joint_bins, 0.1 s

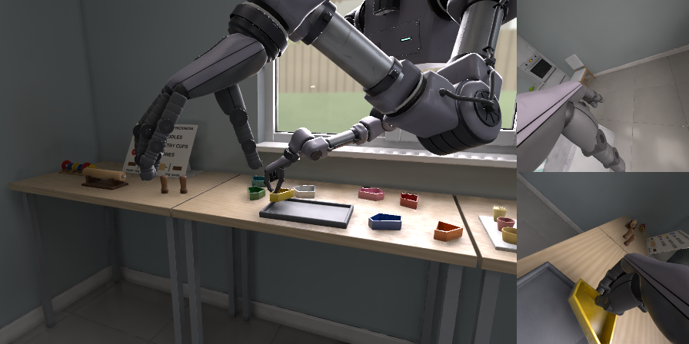R joints -33 13 108 -17 -46 48, 286 -379 65, 1 0 -100, 87 -49 1, 0, tips 15 40 124, 21 54 125, 5 53 125, -12 43 56, -28 40 51. L joints 30 27 96 27 -89 3, 592 425 352, 0 0 -100, -100 0 0, 96, tips 15 12 123, 26 -105 124, 5 -106 125, -16 -106 122, -40 -102 103. Torso joints 677. Base. Camera 614 804 429, -21 -95 -23, -98 22 -1

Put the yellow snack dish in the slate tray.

127 128 127 127 129 130 0 128 128 128 128 128 128 128 128 128 128 128 128 128 128 128 128 128 128 128 128 128 255 128 128 128 128 128 128 128 128 128 128 128 128 128 128 128 128 128 128 128
